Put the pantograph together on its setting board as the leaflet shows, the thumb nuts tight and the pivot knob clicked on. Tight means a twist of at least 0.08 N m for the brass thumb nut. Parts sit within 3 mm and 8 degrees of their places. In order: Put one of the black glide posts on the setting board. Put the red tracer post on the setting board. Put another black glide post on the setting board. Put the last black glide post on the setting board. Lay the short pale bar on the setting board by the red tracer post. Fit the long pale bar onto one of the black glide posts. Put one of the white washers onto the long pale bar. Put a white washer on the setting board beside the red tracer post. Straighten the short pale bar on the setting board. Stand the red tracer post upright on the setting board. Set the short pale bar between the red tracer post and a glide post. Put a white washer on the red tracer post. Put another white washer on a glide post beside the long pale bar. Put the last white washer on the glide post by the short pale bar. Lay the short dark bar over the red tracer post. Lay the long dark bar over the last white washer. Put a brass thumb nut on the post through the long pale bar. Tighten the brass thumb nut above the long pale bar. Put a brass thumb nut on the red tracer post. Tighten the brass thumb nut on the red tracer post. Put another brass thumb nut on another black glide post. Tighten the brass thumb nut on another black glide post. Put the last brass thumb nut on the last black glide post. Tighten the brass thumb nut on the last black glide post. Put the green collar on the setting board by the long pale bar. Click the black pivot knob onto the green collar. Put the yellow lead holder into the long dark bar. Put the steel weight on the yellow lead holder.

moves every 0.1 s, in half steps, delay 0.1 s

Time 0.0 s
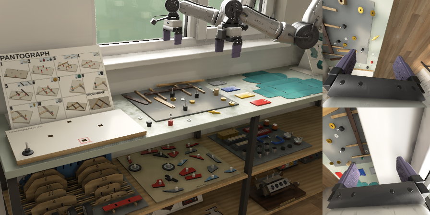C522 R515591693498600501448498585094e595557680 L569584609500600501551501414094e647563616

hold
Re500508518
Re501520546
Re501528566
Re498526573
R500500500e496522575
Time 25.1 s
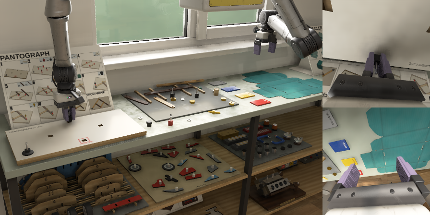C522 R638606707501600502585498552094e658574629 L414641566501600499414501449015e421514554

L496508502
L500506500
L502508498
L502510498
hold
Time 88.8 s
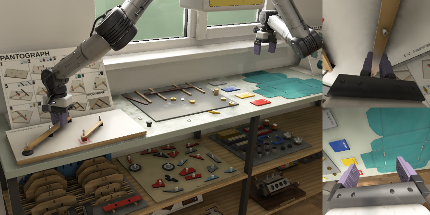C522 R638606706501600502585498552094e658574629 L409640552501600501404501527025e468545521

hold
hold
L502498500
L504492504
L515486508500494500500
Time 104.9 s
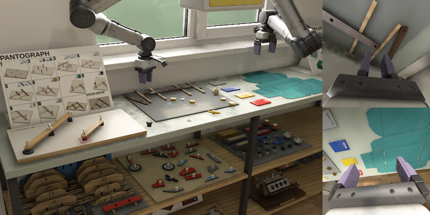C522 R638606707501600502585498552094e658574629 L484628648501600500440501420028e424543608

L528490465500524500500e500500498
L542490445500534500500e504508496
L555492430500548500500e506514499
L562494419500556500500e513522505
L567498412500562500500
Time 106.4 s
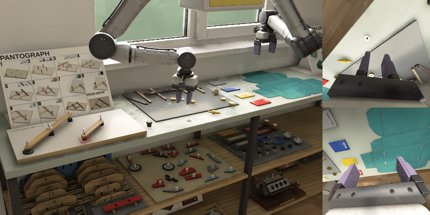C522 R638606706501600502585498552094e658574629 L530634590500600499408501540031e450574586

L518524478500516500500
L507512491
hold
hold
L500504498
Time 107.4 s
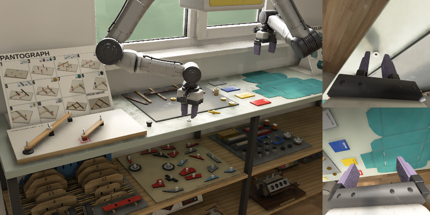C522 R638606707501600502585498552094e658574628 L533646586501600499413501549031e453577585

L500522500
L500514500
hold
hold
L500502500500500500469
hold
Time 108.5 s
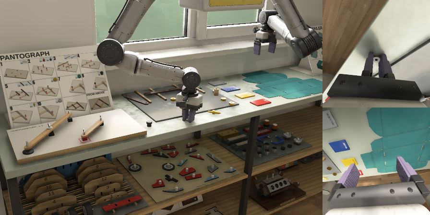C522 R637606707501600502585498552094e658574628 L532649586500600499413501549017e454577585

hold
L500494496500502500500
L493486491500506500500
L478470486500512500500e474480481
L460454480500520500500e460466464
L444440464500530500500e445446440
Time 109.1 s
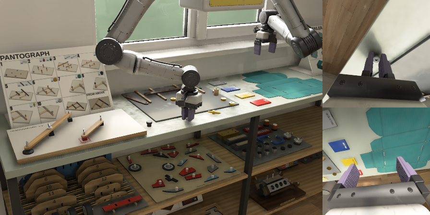C522 R638605707501600502585498552094e658574629 L530644584501600499416501554017e449573581

L430434451500538500500e437426422
L419440444500544500500e433408417
L409454443500548500500e436392414
L403472442500552500500e442384426
L399484443500552500500e451384439
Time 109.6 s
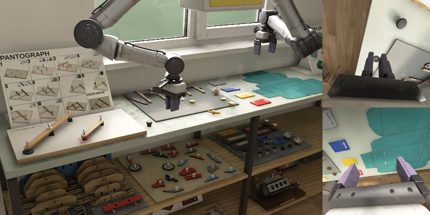C522 R638606707501600502585498552094e658574629 L510630571501600498442502582017e433549560

L399492445502554502500e460388450
L399494443502556500500e473390453
L401496438500556500500e481396458
L401500436500556500500
L398502435500556500500
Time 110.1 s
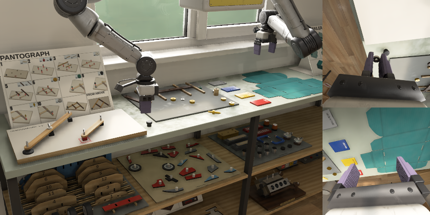C522 R638606706501600502585498552094e658574628 L484628555500600499489501599017e426521549

L397502437500556500500
L397500437500556502500
L397502439500556502500
L401504442500554500500
L408506446500552500500
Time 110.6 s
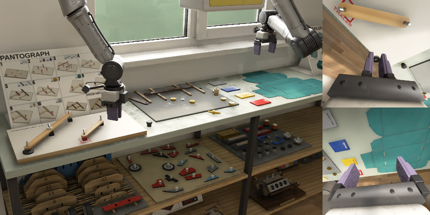C522 R638606706501600502585498552094e658574629 L457629538499600500539501592017e425506545

L418508451500546500500
L429510455498540500500
L448510469498528500500
L468508483500516502500
L485504492
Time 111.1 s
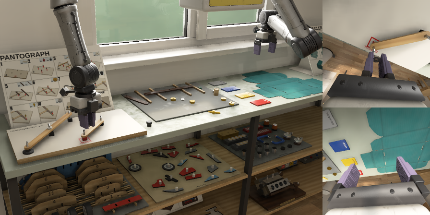C522 R638606707501600502585498552094e658574628 L438631527499600499568501573017e425505545

hold
hold
hold
L498502502500500498500
L496504504
L493506507
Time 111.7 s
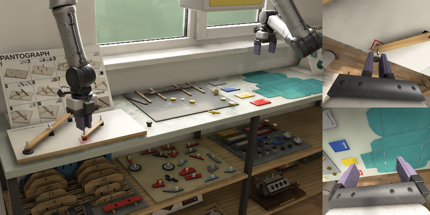C522 R638606707501600502585498552094e658574628 L437632527499600499569501572017e425506545

L494508503
L500508498
L504506496
L504506498
L502506500
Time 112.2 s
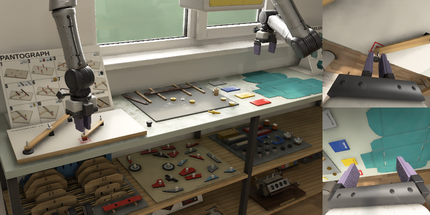C522 R638606707501600502585498552094e658574628 L437634527499600500569501572017e425508545

L500506502
L500510502
L502514502
L502520502
L502524502
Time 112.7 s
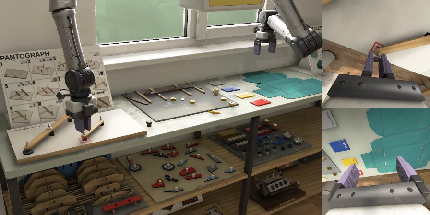C522 R637606706501600502585498552094e658574628 L436634526499600500569501572017e425509546

L502500504
hold
hold
hold
hold
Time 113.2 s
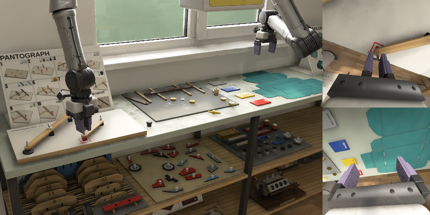C522 R638606706501600502585498552094e658574628 L437634527499600500569501572017e425508545

hold
L498494500
L496490498
L483494496
L471504493
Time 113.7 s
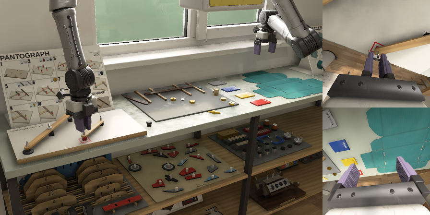C522 R638606707501600502585498552094e658574629 L436633527499600499569501572017e425507545

L463518490
L460528488
L465544494
L478560504
L500558514
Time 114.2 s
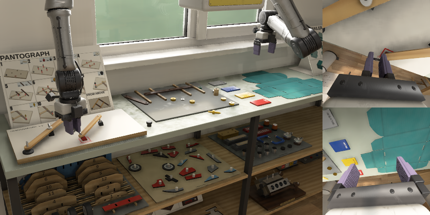C522 R636606706501600501585499552094e658574628 L425637522499600498569502572017e425513547

L516544518
L522532522
L525528525
L525528525
L525530527506500495500
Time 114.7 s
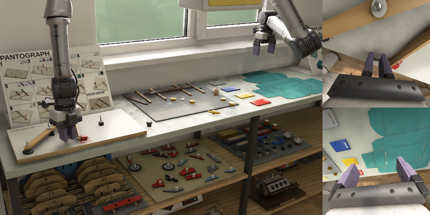C522 R637606706501600502585498552094e658574628 L426643524499600499569501572017e425518548

L503510506
L496506500
L496508502
hold
L496502504
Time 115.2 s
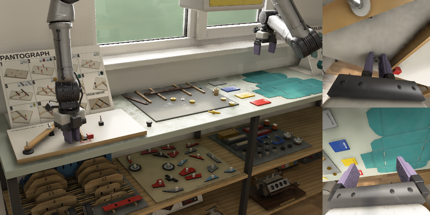C522 R638606707501600502585498552094e658574629 L426644525500600500569500572017e425519549

L496494504
L498474502
L502452498
L506442499
L515448504
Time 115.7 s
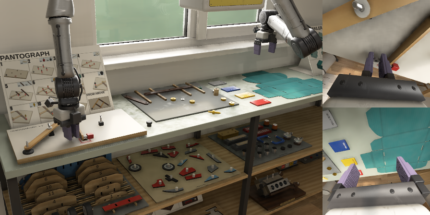C522 R638606706501600502585498552094e658574629 L426637525500600500569501572017e425510546

L531466511
L546484513
L547496511
L539500506
L523500504
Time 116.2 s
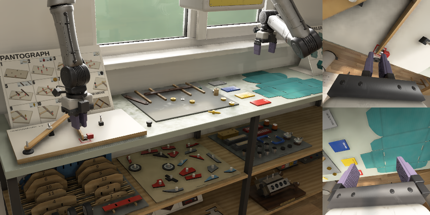C522 R638605707501600502585498552094e658574629 L435631528500600500569500572017e425505545

hold
L500500500
hold
hold
L509502505500502500500
L519502510500504500500
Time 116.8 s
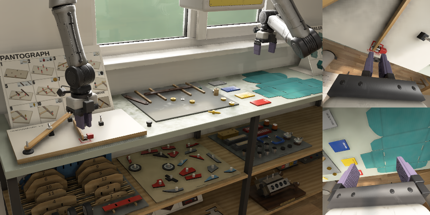C522 R638606707501600502585498552094e658574628 L437631528500600500570500572017e425505545

L536504520500508500500
L549506529500510500500
L558508532500512500500
L556510532500512500500
L549516529500510500500
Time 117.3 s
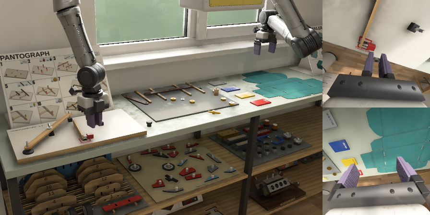C522 R638606707501600502585498552094e658574628 L448632534500600500575500566017e425508545

L543526523500508500500
L532538519
L519542512
L509536505
L502528500
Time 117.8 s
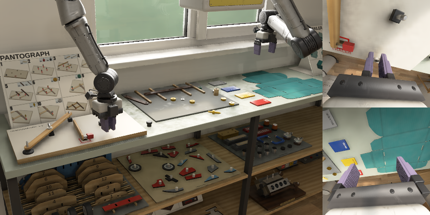C522 R638606707501600502585498552094e658574628 L457641539499600500578501562017e426519548

L500516500
L500508500
hold
hold
hold
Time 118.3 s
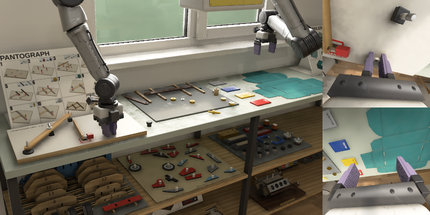C522 R638606707501600502585498552094e658574628 L457644539499600500578501563017e426522548

L500500500500500500515
L500500502500500500513
hold
hold
hold
hold
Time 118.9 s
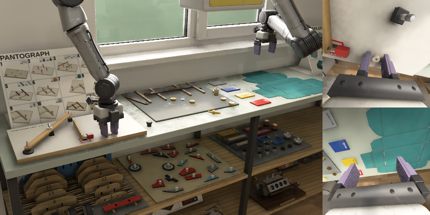C522 R638606707501600502585498552094e658574628 L457644539499600500578501563030e426522548

L500496500
L500488500
L498474500
L494458501500502500500
L480456500500506500494
L460466500500510500500
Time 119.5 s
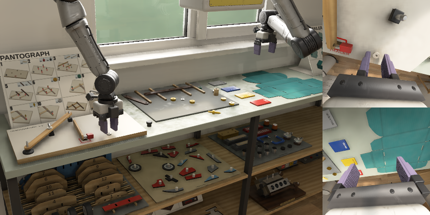C522 R638606707501600502585498552094e658574629 L456637539499600500579501562030e425513547

L438478501500514500500
L422486501500518500505
L416490501500518500500
L416490505502518500500
L430492506502516500500
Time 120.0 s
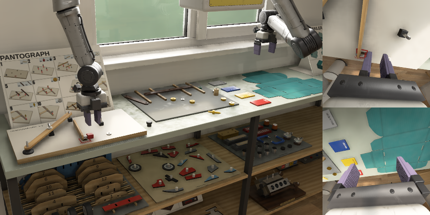C522 R638606706501600502585498552094e658574628 L438633540499600500587501550024e425505545

L450494503500512500500
L472498503
hold
hold
hold
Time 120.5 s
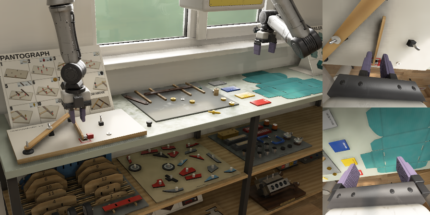C522 R638606707501600502585498552094e658574628 L429631540500600500590500544024e425503545

L500500500500502500500
L500502500
L500508500
L500514500
L500524500500500502500
L500532498
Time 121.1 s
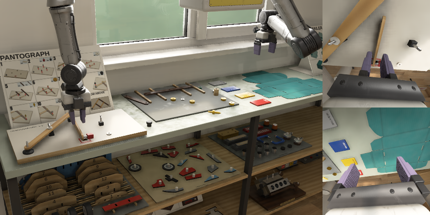C522 R638606707501600502585498552094e658574628 L428634540500600500590500543024e425506546

L502536498
L500532498
L500522498
L500512498
L500506500
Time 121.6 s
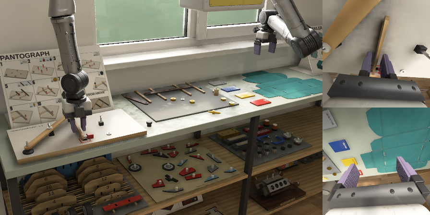C522 R638606707501600502585498552094e658574628 L429641540499600500590501543024e425513548

hold
hold
L500500498500500500476
hold
L500500500
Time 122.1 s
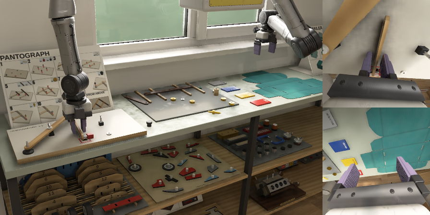C522 R638606707501600502585498552094e658574628 L429642540499600500590501543024e425514548

hold
hold
hold
hold
L500498502498500504500
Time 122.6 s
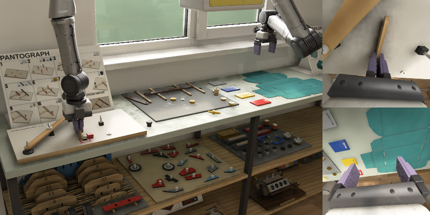C522 R638606707501600502585498552094e658574628 L429642540499600500590501543005e425514548

L500498502495500511500
L500498502494500515500
L502496500492500517500
L502496500490500519500
L504496500490500519500
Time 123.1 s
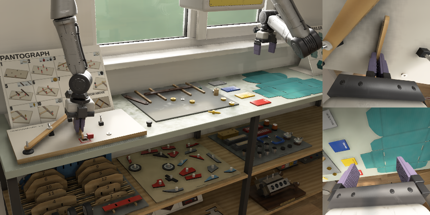C522 R638606707501600502585498552094e658574628 L429641540486599494589515542005e424514549

L504496502490500517500
L502494500492500517500
L502496502492500517500
L502496502494500515500
L502496502494500515500
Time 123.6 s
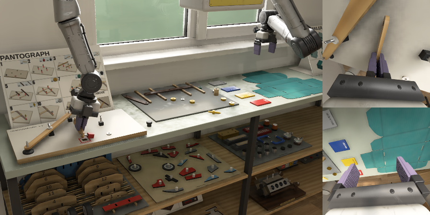C522 R638606707501600502585498552094e658574628 L429639540471595487586532541005e424515549

L500494500493500513500
L500496498
L496496498
L493496495500500502500
L491496495
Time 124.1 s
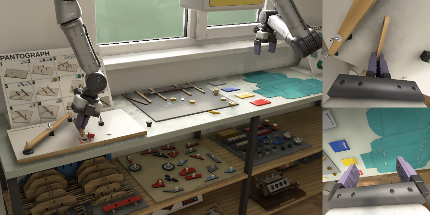C522 R638606707501600502585498552094e658574628 L429638540465592484583538540005e424516549

L489496493
L489496495
L489496495
L492498497
L496498496
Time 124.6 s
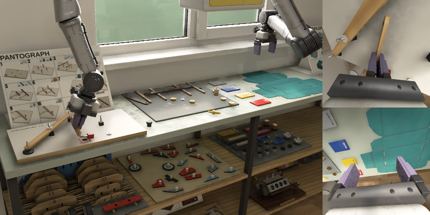C522 R638606707501600502585498552094e658574628 L426637539465592484583538540005e424514549

L498498498
hold
hold
L498500502500508502500
L496500504498516504500
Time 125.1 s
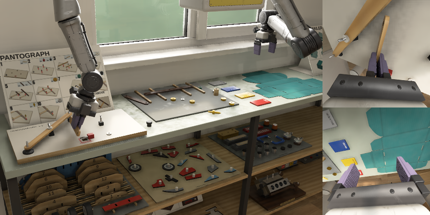C522 R638606707501600502585498552094e658574628 L426637539464592485584539538005e424514549

L497500508499530508500
L497498512497542510500
L498498516498556514500e501518506
L496500521500564518500
L496502521500562518500
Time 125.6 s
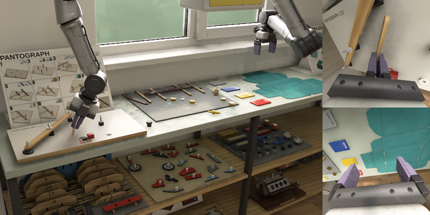C522 R638606707501600502585498552094e658574628 L424637542451587501587549501005e424518550

L498504516500552514500
L497506512501536510500
L499512508501522506500
L500514502500510502500
L500514500
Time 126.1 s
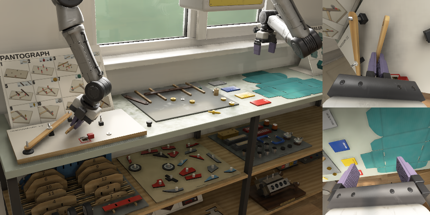C522 R638606707501600502585498552094e658574628 L424639545447583517580556476005e425523551

L500510500
hold
L498502500
hold
hold
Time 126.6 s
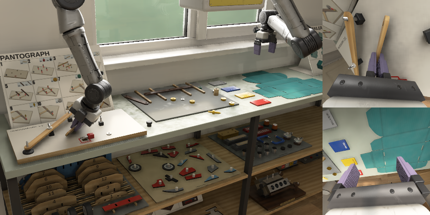C522 R638606707501600502585498552094e658574628 L424641545447583517580555476005e425524551

hold
L500500500500500500514
L500500500500500500512
hold
hold
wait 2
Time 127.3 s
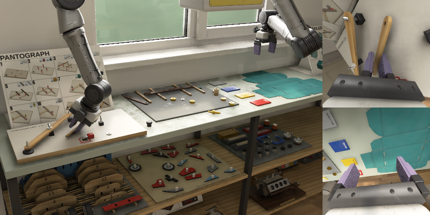C522 R638606707501600502585498552094e658574628 L424641545447583517580555476017e425524551

L502498500
L504494498
L506490497
L508488497
L510482497
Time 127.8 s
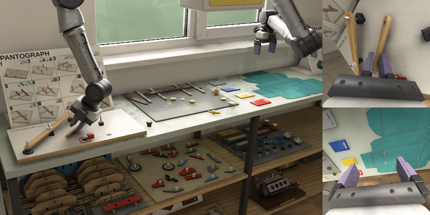C522 R638606707501600502585498552094e658574628 L425639545447583517580555476017e425523551

L512476497
L510472497
L508474497
L506482499
hold
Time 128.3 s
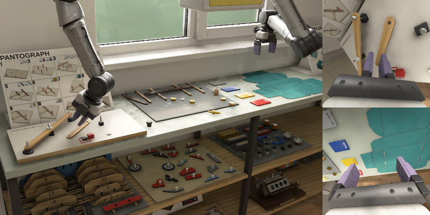C522 R638606707501600502585498552094e658574628 L427633544447583517580555476017e425517548

hold
hold
L500494500
L500484500
L500470500
L498458500500498500500
